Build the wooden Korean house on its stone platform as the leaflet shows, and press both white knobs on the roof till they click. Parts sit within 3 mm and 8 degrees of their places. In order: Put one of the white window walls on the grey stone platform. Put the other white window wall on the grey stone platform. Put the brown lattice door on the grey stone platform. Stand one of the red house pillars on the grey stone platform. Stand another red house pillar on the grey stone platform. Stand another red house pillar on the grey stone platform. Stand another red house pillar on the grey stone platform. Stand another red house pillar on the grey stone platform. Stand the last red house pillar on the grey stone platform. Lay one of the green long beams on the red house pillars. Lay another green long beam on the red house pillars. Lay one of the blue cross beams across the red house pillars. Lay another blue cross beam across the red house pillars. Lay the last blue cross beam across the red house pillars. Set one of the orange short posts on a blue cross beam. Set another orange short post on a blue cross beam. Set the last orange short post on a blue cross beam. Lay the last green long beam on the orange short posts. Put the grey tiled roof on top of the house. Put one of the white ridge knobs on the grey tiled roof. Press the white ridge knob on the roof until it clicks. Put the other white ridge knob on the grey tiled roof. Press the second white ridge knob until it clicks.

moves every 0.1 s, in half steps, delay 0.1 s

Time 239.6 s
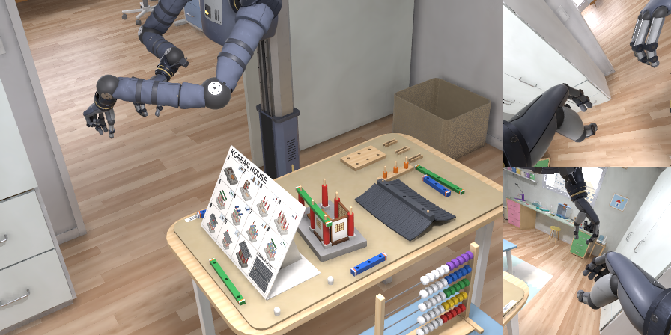C533 R389733710493588453423465447031t515524624i521570625m504570625r488571622l473573609e379703820 L360727670498600500570501429031t515477624i523431625m506430625r490460566l479461559e454691650

B554499493
B548499493
B536499495
B521499497
hold
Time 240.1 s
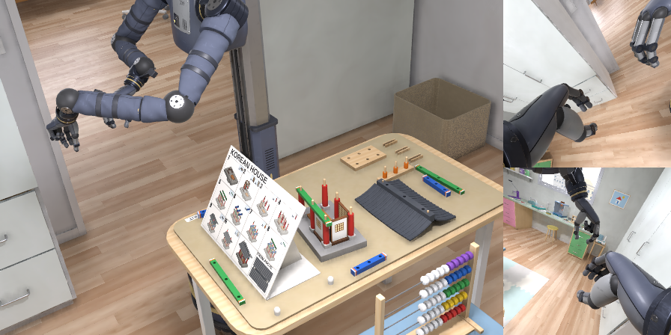C533 R366734696493588454422466447031t515524624i521570625m504570625r488571622l473573609e357703807 L336728657499600501570501428031t515477624i523431625m506430625r490460566l479461559e431690636

B500499504
B499499513
B499499520
B500499525
R498502495 B500499530
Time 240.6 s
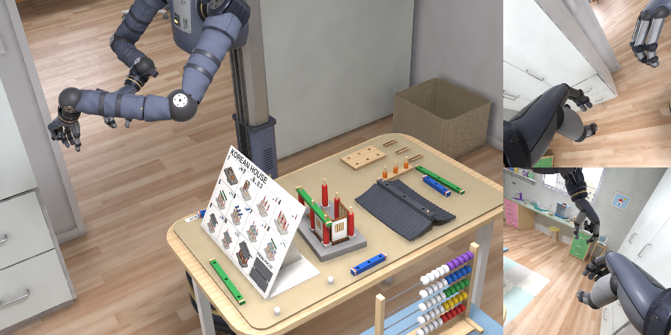C533 R368733693495588453424466444031t515524624i521570625m504570625r488571622l473573609e354703803 L340727653499600500573501431031t515477624i523431625m506430625r490460566l479461559e434691634

L501500498 B500499535
B500499539
R504498500 B500499544
B500499549
L500500497 B500499554
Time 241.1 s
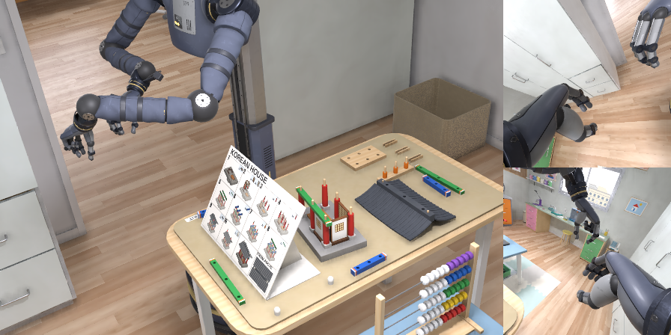C533 R377733682501588453433466435031t515524624i521570625m504570625r488571622l473573609e348703791 L354727639499600500581501442031t515477624i523431625m506430625r490460566l479461559e447691633

R500500497500498500500 B500499558
L501500498 B500499562
B500499566
B500499570
B500499574
